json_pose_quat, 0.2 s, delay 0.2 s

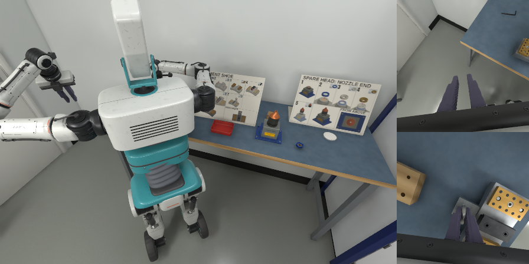R 542 -131 60, 0 0 -100, -92 39 0, 10. L 384 330 285, 42 0 -91, -2 -100 0, 22. Base. Camera -596 51 779, 69 -28 -67, -38 -93 0
{"right": {"position": [0.542, -0.131, 0.060], "rotation": [0.000, -0.554, 0.832, 0.000], "gripper": 0.010}, "left": {"position": [0.384, 0.330, 0.285], "rotation": [0.000, -0.976, 0.009, -0.216], "gripper": 0.022}, "base": [0.000, 0.000, 0.000]}

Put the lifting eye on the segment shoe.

{"right": {"rotation": [0.000, -0.537, 0.844, 0.000], "gripper": 0.048}, "left": {"position": [0.384, 0.331, 0.285]}}
